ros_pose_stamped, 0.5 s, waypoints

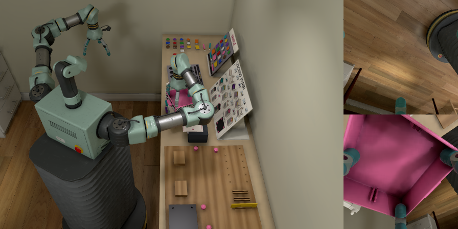R 473 -267 265, -1 0 -100, -78 62 0, 110, tips 0 -64 146, 54 32 148, -54 31 148. L 561 329 308, 0 0 -100, 0 -100 0, 142, tips 0 82 147, 71 -41 147, -71 -41 147. Base. Camera -562 -766 1391, 60 31 -74, 48 -88 2
right_pose: {position: {x: 0.4731, y: -0.2673, z: 0.2651}, orientation: {x: 0.435, y: -0.900, z: 0.000, w: 0.003}}
right_gripper: {position: 0.1099}
right_thumb: {thumb_x: 0.0000, thumb_y: -0.0640, thumb_z: 0.1462}
right_index: {index_x: 0.0540, index_y: 0.0315, index_z: 0.1480}
right_middle: {middle_x: -0.0541, middle_y: 0.0312, middle_z: 0.1479}
left_pose: {position: {x: 0.5612, y: 0.3287, z: 0.3084}, orientation: {x: -1.000, y: 0.000, z: 0.001, w: 0.000}}
left_gripper: {position: 0.1421}
left_thumb: {thumb_x: 0.0000, thumb_y: 0.0820, thumb_z: 0.1466}
left_index: {index_x: 0.0711, index_y: -0.0410, index_z: 0.1465}
left_middle: {middle_x: -0.0711, middle_y: -0.0410, middle_z: 0.1465}
base: {forward: 0.0000, left: 0.0000, turn_left: 0.000}

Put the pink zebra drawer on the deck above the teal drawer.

right_pose: {position: {x: 0.5512, y: -0.1685, z: 0.2567}, orientation: {x: 0.319, y: -0.948, z: 0.003, w: -0.001}}
right_gripper: {position: 0.1421}
right_thumb: {thumb_x: 0.0000, thumb_y: -0.0928, thumb_z: 0.1371}
right_index: {index_x: 0.0960, index_y: 0.0520, index_z: 0.1270}
right_middle: {middle_x: -0.0958, middle_y: 0.0523, middle_z: 0.1269}
left_pose: {position: {x: 0.5611, y: 0.3296, z: 0.3082}, orientation: {x: -1.000, y: 0.000, z: 0.001, w: 0.000}}
base: {forward: -0.0002, left: -0.0001, turn_left: 0.000}
